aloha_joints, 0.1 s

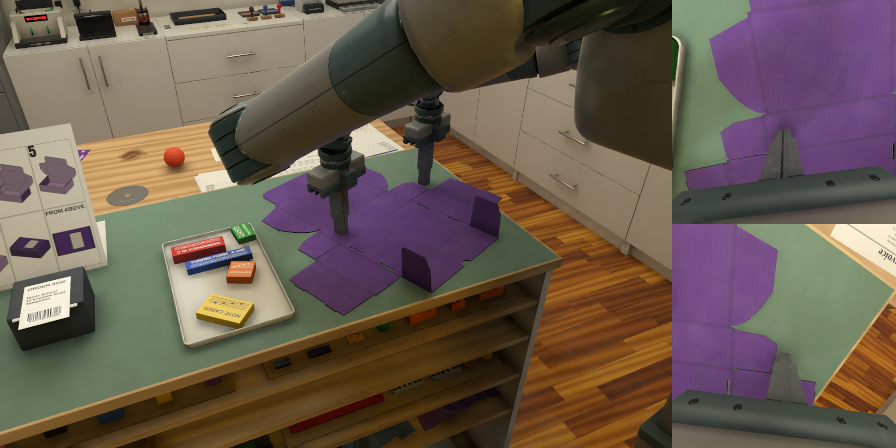R joints 56 22 -78 61 -118 73 -152, 700 -191 12, 1 -1 -100, 21 -98 1, 0. L joints 55 22 -83 77 -120 73 -112, 635 107 15, 1 -6 -100, 21 -97 6, 1. Torso joints 933. Base. Camera -184 626 662, 71 -44 -55, -54 -84 -3
[0.956, 0.393, -1.440, 1.336, -2.095, 1.270, -1.957, 0.01, 0.982, 0.383, -1.357, 1.065, -2.064, 1.281, -2.660, 0.00, 0.933, 0.000, 0.000, 0.000]

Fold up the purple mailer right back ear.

[0.944, 0.384, -1.442, 1.310, -2.097, 1.248, -1.971, 0.04, 0.979, 0.365, -1.361, 1.058, -2.061, 1.281, -2.651, 0.04, 0.931, 0.000, 0.000, 0.000]
